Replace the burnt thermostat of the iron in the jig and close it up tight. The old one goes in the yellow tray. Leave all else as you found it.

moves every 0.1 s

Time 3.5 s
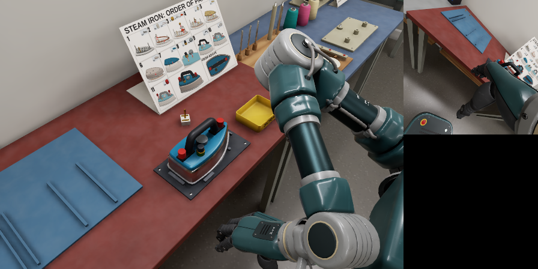C547 R521644305500600500417500556096t515488623i521606624m504606625r487607622l472604602e541579371

R501500499
B504503500
B514509500
B527517500
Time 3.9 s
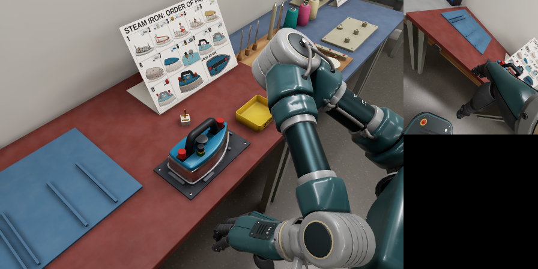C547 R518644305500600500417500556096t515488623i521606624m504606625r487607622l472604602e538580371

B538524501
B545528501
B545528501
B539525500
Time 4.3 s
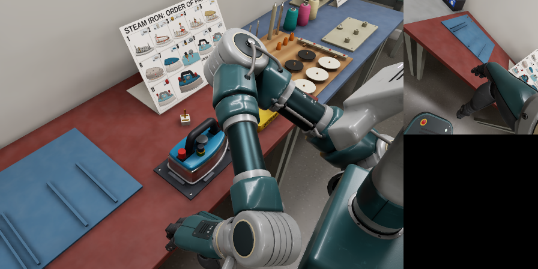C547 R494644305500600500417501556096t515488623i521606624m504606625r487607622l472604602e517580372

B528518500
B515510500
hold
hold
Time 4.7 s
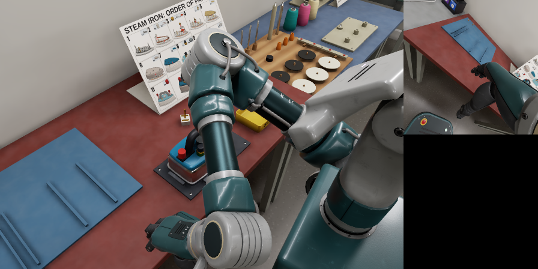C547 R488644305500600500417500556096t515488623i521606624m504606625r487607622l472604602e507579371

hold
hold
hold
hold
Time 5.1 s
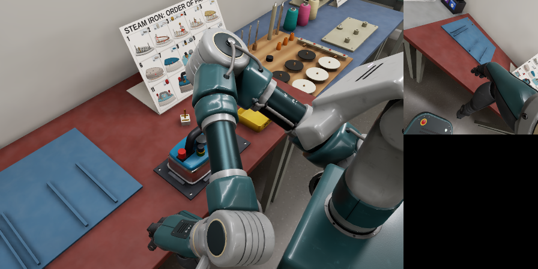C547 R488644305500600500417500556096t515488623i521606624m504606625r487607622l472604602e507580372

hold
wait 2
Ri499500500m500493500r500499500
Ri497500500m500467494r500480501l501492504
Ri495500500m501445473r501448487l503463506
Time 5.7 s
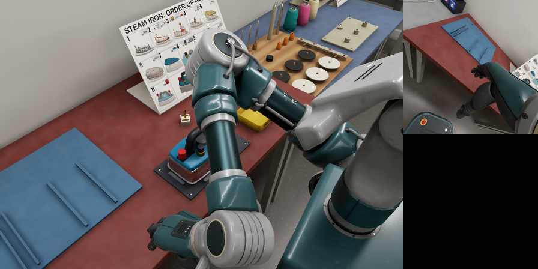C547 R488644305500600500417500556096t515488623i520606624m504593625r487600622l472602603e507579372

Rm502451457r502438457l507439486
Ri497500500m502474462r502461448l506448460
Rm501493480r502488463l504476456
Rm500498493r501499488l500497472
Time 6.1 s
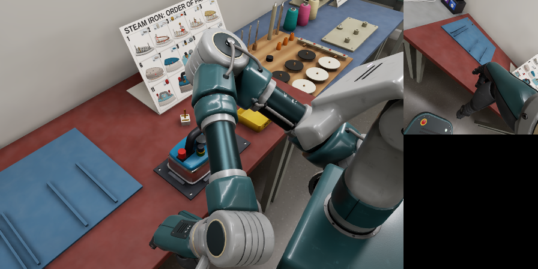C547 R488644305500600500417500556072t515488623i515605624m506544580r490540571l479538571e507579372

Rm500500495r500500498l500500492
R500500500t500502501i500493502r500500497l500501496
R501498504t500508501i500488501e505496505
R503496510t500512501i500485501m500500499e511490510
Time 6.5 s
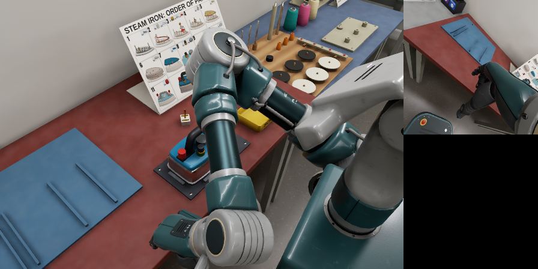C547 R488644306500600500417500556066t515490624i515598626m506544575r490540567l478539560e508579373

R505493517500501500500t500513501i500489500e518484516
R505490523i500489500e525479521
R506488529500501500500i500488500e531480527
R507486533t500503498i500490500
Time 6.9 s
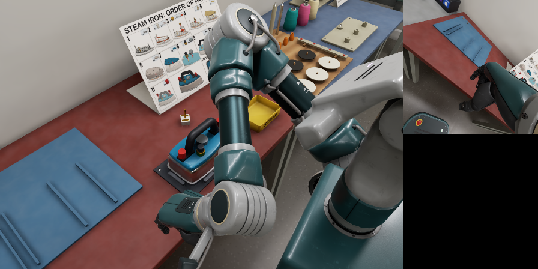C547 R490640316500600500418500557044t515504625i515581626m506544574r490540566l478539559e518571381

R507486535500501500500t500508499i500495500
R506486535t500511500i500497500
R506486534501501500500t500511500
R506486533501502500500t500510500i501487498m500500499r500500499l500500499
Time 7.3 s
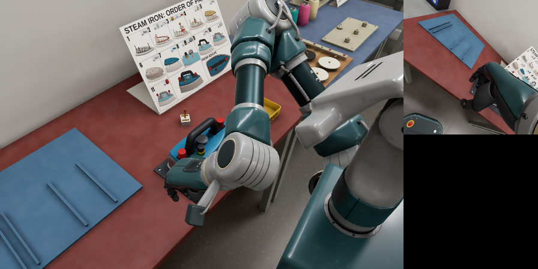C547 R493634332500600499418500558031t515514624i515576626m506544574r490540566l478539559e532572397

R507489533t500499500i500499500m500499500r500501500l501500500e536507529
R509492535500501500500t499500500i500501500m500500501
R510495535500502500500t500501500i499506501m500500501
R510497535t500502500
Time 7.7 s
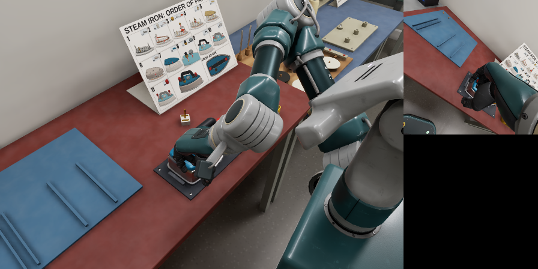C547 R497630347500600499420500560027t515517624i515574625m506543575r490541566l479539559e548577409

R510499535501502500500
R511499535501502500500
R511500535500502500500e542518517
R512500535500502500500
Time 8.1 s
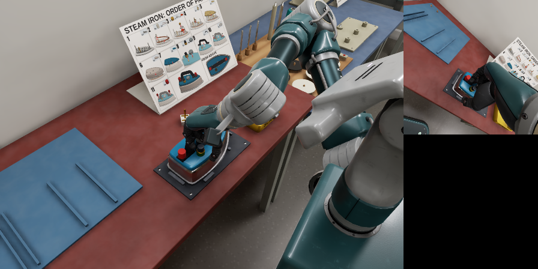C547 R501630363500600499421500562026t515518624i515575626m506543575r490541566l479539559e565585418

R511500535501502500500
R510500536501502500500
R510500536500502500500
R510500536500502500500
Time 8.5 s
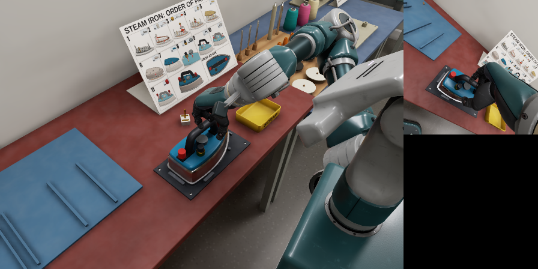C547 R506630380500600499423500564026t515518624i515575626m506543575r490541566l479539559e583594423

R511500536501503500500
R511499535
R512502535501502500500
R512506534
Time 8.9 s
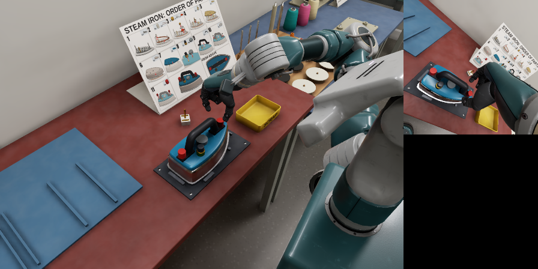C547 R510630396500600500425500567026t515518624i515575626m506543575r490541566l479539559e597603422

R510512528500501500500
R507515520500501500500
R504514512
R503511506
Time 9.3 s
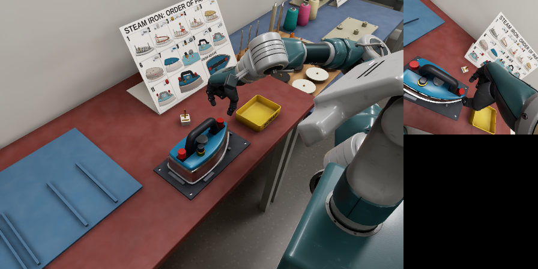C547 R514636406500600499426501567026t515518624i515575626m506543575r490541566l479539559e606609420

R502506502
hold
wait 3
R500499498
R500498497
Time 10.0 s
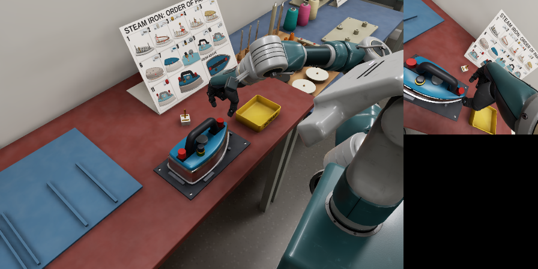C547 R514638407500600499426500567026t515518624i515575626m506543575r490541566l479539559e607610420

hold
hold
hold
R500501499
R500503499
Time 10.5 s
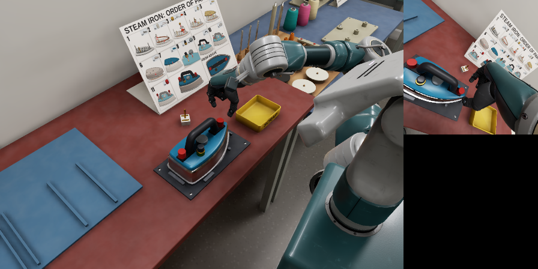C547 R514638407500600499426500567026t515518624i515575626m506543575r490541566l479539559e607610420

R500505499
R500505500
R500505500
R500504500
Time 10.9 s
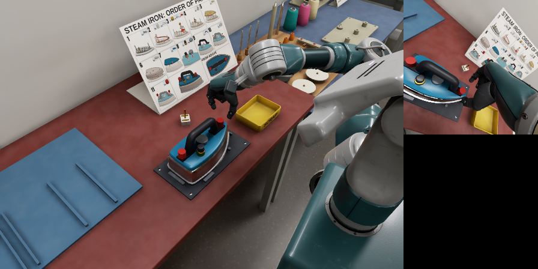C547 R514640407500600499426500567026t515518624i515575626m506543575r490541566l479539559e608611420

R499504499501499500500
R499505499
R500505499
R500505500
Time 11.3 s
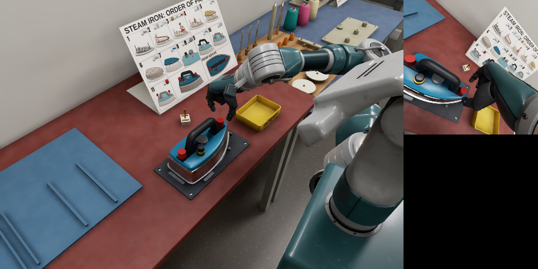C547 R514643407500600500426500567026t515518624i515575626m506543575r490541566l479539559e608611420

R500505500
R500505500
R500505499
R500505499
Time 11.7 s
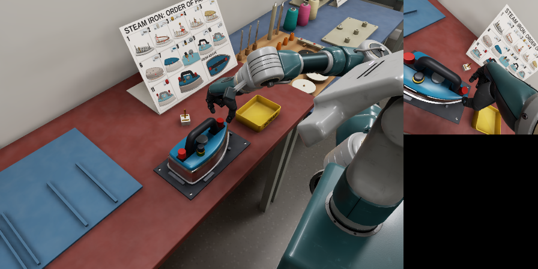C547 R514645408500600500426500567026t515518624i515575626m506543575r490541566l479539559e609612420

R500505499
R501505499
R501505499
R500505499
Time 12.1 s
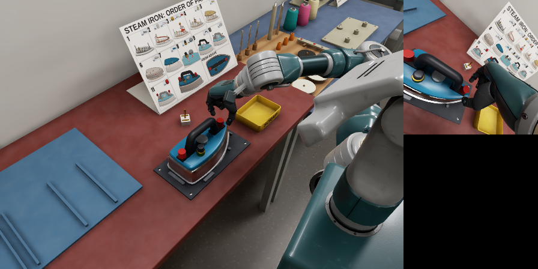C547 R514648408500600500426500567026t515518624i515575626m506543575r490541566l479539559e609613419

R500505498
R500505498
R501505499
R501505499
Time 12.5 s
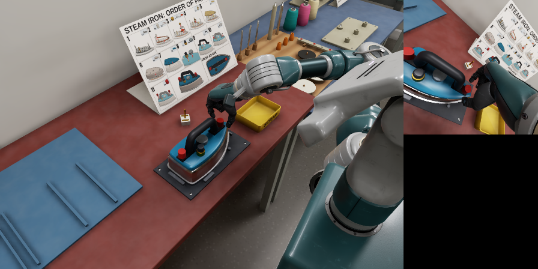C547 R514650408500600500426500567026t515518624i515575626m506543575r490541566l479539559e610613419

R500504498
R500502498
hold
hold
R499500498
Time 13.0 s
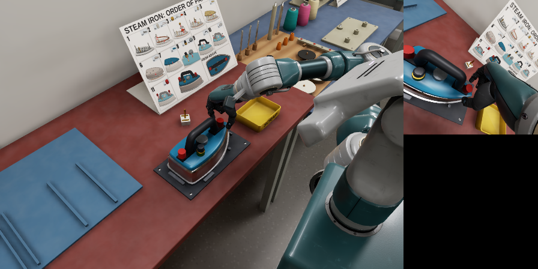C547 R514651408500600500426500567026t515518624i515575626m506543575r490541566l479539559e610614419

hold
hold
R500499498
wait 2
Rt500503500i500496500
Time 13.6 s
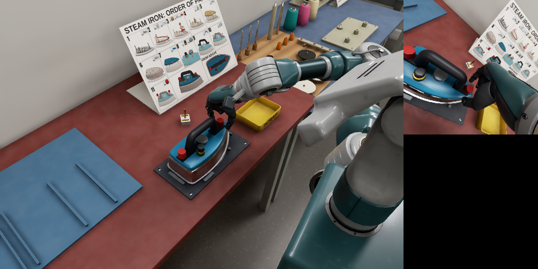C547 R513651408500600500426500567026t515518624i515575626m506543575r490541566l479539559e609613419

Rt500506500i500494500
Ri500493500
Rt500505500i500493500
Rt500504500i500493500
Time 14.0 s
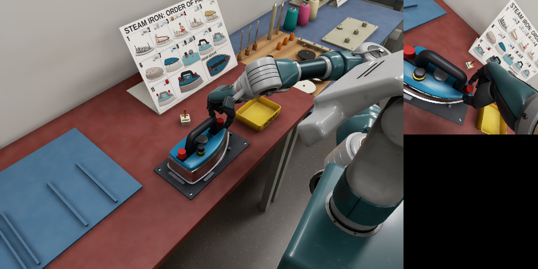C547 R513651408500600500426500567016t515524625i515567626m506543575r490541566l479539559e609613419

Rt500504500i500493500
Rt500505500i501493500
Rt500505500i500497499
Rt500505500
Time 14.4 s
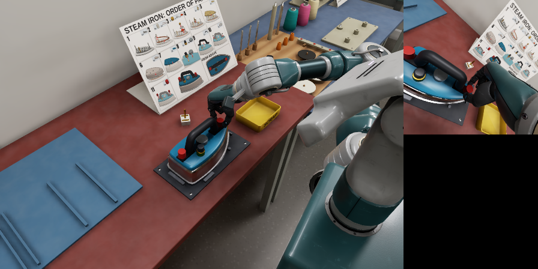C547 R513651408500600500426500567009t515529625i515562626m506543575r490541566l479539559e609613419

Rt500501500i501495499
Rt500506498i501489498m500500498r500500499l500500499
Rt501511496i503484495m500500497r500500497l500500497
Rt501514496i503481494m500500497
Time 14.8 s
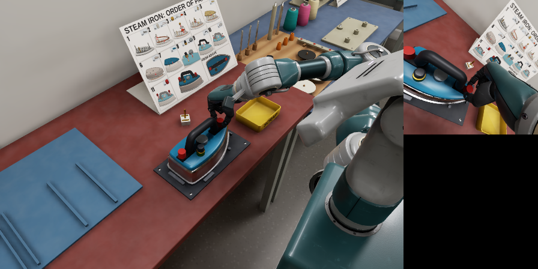C547 R513651408500600500426500567007t515530624i516561626m506544572r490541564l479540557e609613419

Rt501514496m500500497r500500497l500500497
Ri502483494m500500497r500500497
Rm500500497l500501498
R500499499m500500497r500500497l501501498
hold
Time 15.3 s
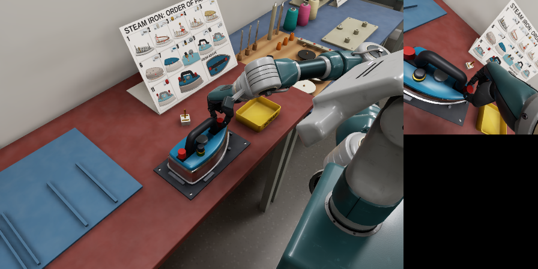C547 R513651408500600500426500567007t515530624i516560626m506544568r491540560l479541554e609613419

Rm500500497r500500497l500500498
Rt501512497i503485495m500500497l500500498
Rt501514496i503484494m500500497r499501498
Rt501512497i502486495m500500497r499501498l500501499
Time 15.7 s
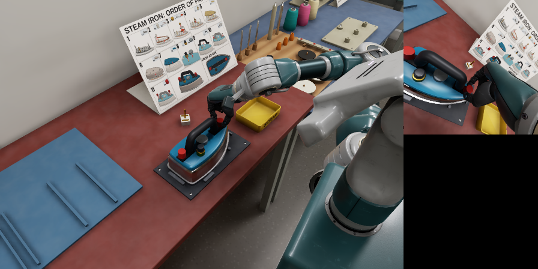C547 R513651408500600500426500567007t516530624i516560626m506544564r490541558l479541552e609613420

Rt500507498i501490497m500501498
Rt500509497i501489496r500501499
Rt500508498i501490497r500502499
Rt500507498i501491497
Rt500508498i501489497r500501500
Rt501510497i502488496
Rt501512497i502486495
Rt501513497i503485495
Rt501514496i503484494r500500499
R500499499
Rt500510497i501488496
Rt500506499i500492498
R500499498m500500501r500500501
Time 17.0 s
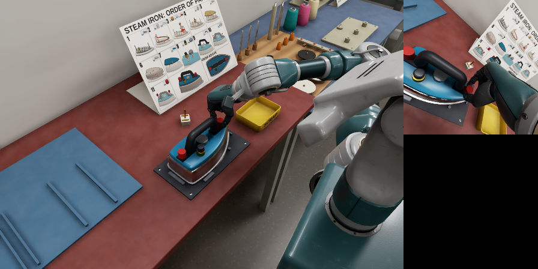C547 R513651408500600500426500567008t515529625i516560626m506545563r490543556l478542551e609613420

Rl500500501
Rt500507498m500500502r500500501
hold
Rt500505499i501493498
Rt500502500i500498500m500500499
Rt500499500i500501500
Rt500499500i500501500
Rt500498500i500502500
Rt501497500i500502500
hold
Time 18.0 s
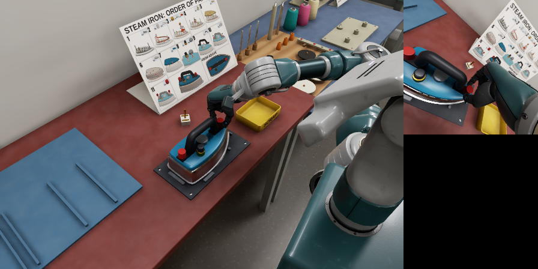C547 R513651408500600500426500567012t515526625i516563627m507545564r490543557l478542552e609613420

Rt500501500i499503499m500500502r500500502l500500502
Rt499504500i499502499m500501504r500498503l500500503
Ri499501499m500499507r500499503l501498504
Rm500500504r500497504l500499503
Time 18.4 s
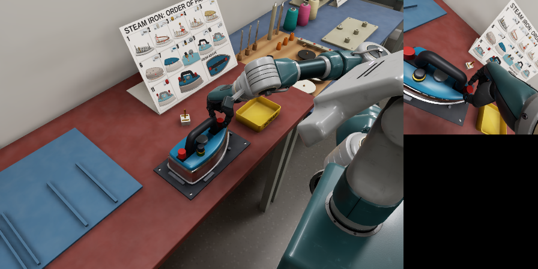C547 R513651408500600500426500567012t515528625i515565626m507545568r490541560l478541555e609613420

Ri500499500
Rm500500502r500499503l500500502
Rt500502499r500501502l501499502
Rr500501502
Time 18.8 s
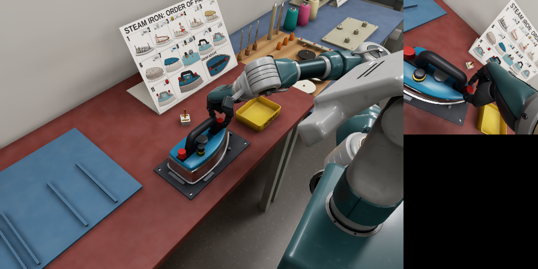C547 R513651408500600500426500567011t515528625i515565626m507544571r490540564l479540558e609613420

Rm500500502
hold
Rm500499501
Rt500502500
Rt500503500
R500499499500502500500
R500499499500513500500
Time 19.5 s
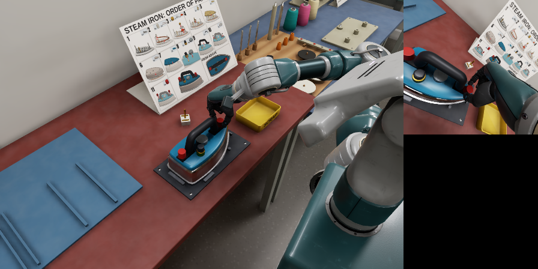C547 R513651408500600500428500570010t515529625i515564626m507543573r490540565l479539559e609613420

R500500499500525500500
R499500499500530500500
R499499499501531500500
R499499498501531499500t501502499
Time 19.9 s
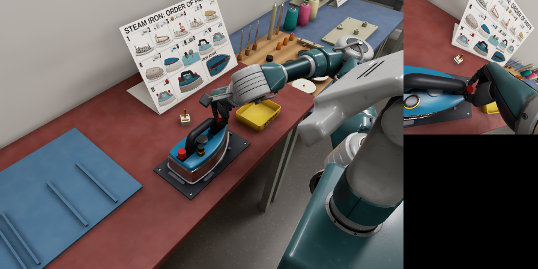C547 R513651408500600500465500593010t514529625i515564626m507543573r490540565l479539559e597611423

R499499498500530499500
R500499499500525500500
R501500499500519500500
R500500499500516500500
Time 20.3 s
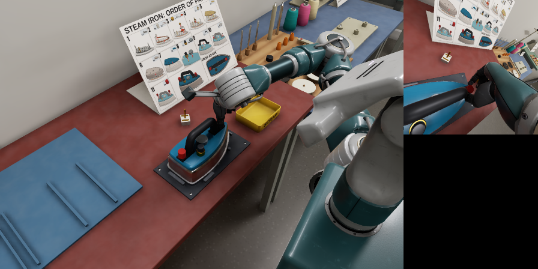C547 R513651408499600500498500600009t514529624i515564626m507543573r490540565l479539559e585609425

R500500499500516499500t502503500
R499499499501516499500t503502500
R500500499500497500500
R500500499t505503500
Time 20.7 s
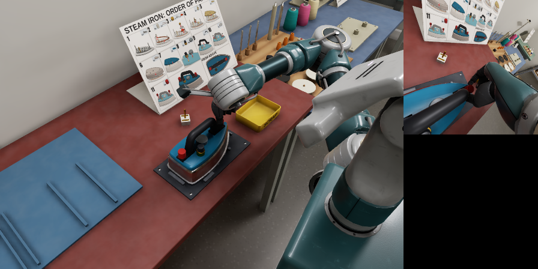C547 R513651408500600500505500600009t513530624i515564626m507543573r490540565l479539559e581605425

Rt507502500
hold
hold
R499499499500492500500e508509500
R499499499500484500500
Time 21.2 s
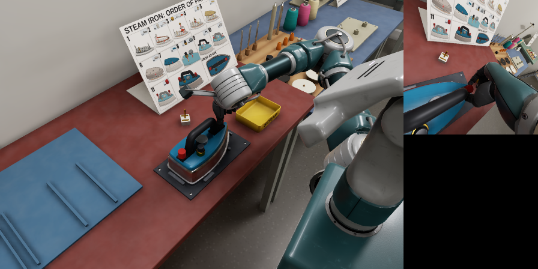C547 R513651408500600499499501600009t514530624i515564626m507543573r490540565l479539559e584606425

R500500499500481501500t505502500
R500499498501481501500
R500499498501481500500
R499499498500482500500
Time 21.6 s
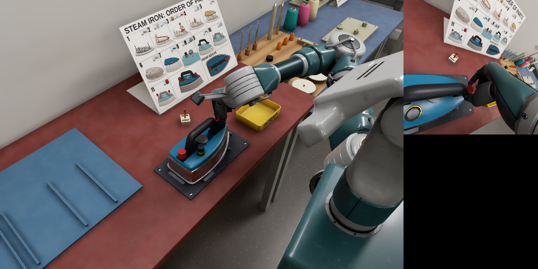C547 R513651408500600500471500596009t518530625i515564626m507543573r490540565l479539559e592609424

R500500499500489500500t501501499
hold
Rt499501500
Rt498501500
Rt497499500i500497500m499500501r500500501l500500501
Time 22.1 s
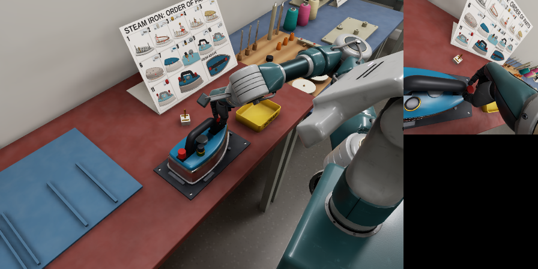C547 R513651408500600500462500592009t518530624i515564626m507543573r490540565l479539559e595610424

Ri500495500
Ri501494500
Ri501494500
Rt500505499i501495498
